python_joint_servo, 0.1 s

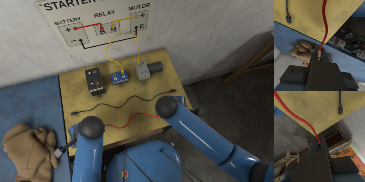R joints -30 -19 110 -32 -106 -42, 290 -223 96, 3 -57 -82, 92 -31 25, 13. L joints -18 -21 113 -31 -98 -62, 299 264 95, 4 52 -85, -97 -18 -16, 13. Torso joints 782. Base. Camera 174 52 767, 36 -14 -92, -31 -95 2
right.servo_j([-0.531, -0.328, 1.917, -0.554, -1.855, -0.726])
right.gripper.move(0.013)
left.servo_j([-0.313, -0.374, 1.969, -0.540, -1.713, -1.076])
left.gripper.move(0.013)
torso.move(0.782)
base.move(0.000, 0.000, 0.000)

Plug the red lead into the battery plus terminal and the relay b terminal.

right.servo_j([-0.497, -0.342, 2.065, -0.471, -1.855, -0.565])
right.gripper.move(0.000)
left.servo_j([-0.151, -0.383, 2.111, -0.395, -1.700, -1.108])
left.gripper.move(0.000)
